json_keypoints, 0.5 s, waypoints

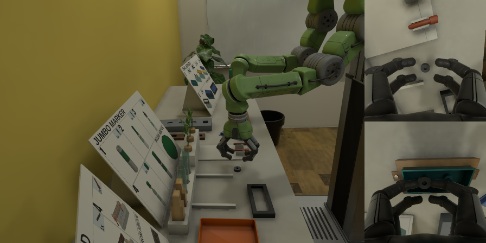R 431 -120 28, 7 0 -100, 1 100 0, 20, tips 18 -19 131, 18 17 131, -18 14 130, -18 -13 130. L 459 330 40, -2 -7 -100, -95 30 0, 34, tips 18 25 131, 18 -25 131, -18 -25 131, -18 26 130. Base. Camera 525 1157 526, 13 -92 -38, -99 -11 -8
{"right": {"points": [422.0, -119.6, 147.2, 430.5, -139.9, 27.5, 430.9, -99.8, 27.5], "thumb": [18.4, -19.0, 130.8], "index": [18.4, 17.1, 131.3], "middle": [-18.4, 13.6, 130.2], "ring": [-18.4, -13.4, 130.1]}, "left": {"points": [461.8, 338.1, 159.5, 433.4, 338.0, 39.7, 485.3, 321.7, 39.8], "thumb": [18.4, 25.1, 130.5], "index": [18.4, -25.3, 130.5], "middle": [-18.4, -25.3, 130.5], "ring": [-18.4, 25.5, 130.5]}, "base": [0.0, 0.0, 0.000]}

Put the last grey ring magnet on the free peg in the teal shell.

{"right": {"points": [421.5, -119.9, 146.1, 430.0, -132.3, 26.4, 430.2, -107.5, 26.4], "thumb": [18.4, -16.9, 130.1], "index": [18.4, 13.1, 129.2], "middle": [-18.4, 13.7, 130.1], "ring": [-18.4, -13.2, 130.1]}, "left": {"points": [462.1, 340.5, 116.5, 433.8, 340.4, -3.3, 485.5, 324.2, -3.2], "thumb": [18.4, 25.5, 130.0], "index": [18.4, -24.9, 130.5], "middle": [-18.4, -24.9, 130.5], "ring": [-18.4, 25.8, 130.5]}, "base": [-0.1, 0.0, 0.000]}
